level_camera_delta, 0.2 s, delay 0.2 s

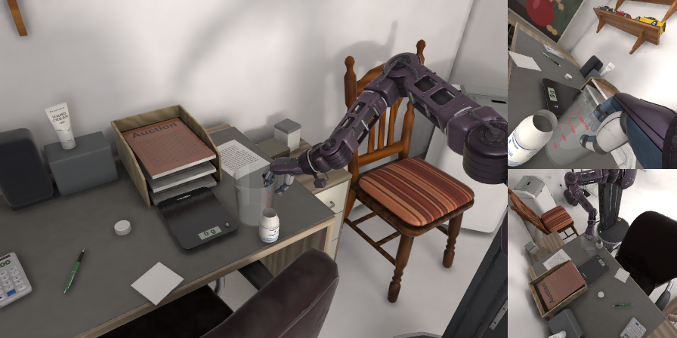R 52 628 786, -31 94 10, -91 -33 26, 13, tips 13 25 104, 18 51 106, 4 51 105, -10 50 102, -23 52 92. Camera 752, 0 58 81, 100 0 0

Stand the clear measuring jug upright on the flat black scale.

R500500500500500500487t500508500i500491500m500491500r500492500l500500500
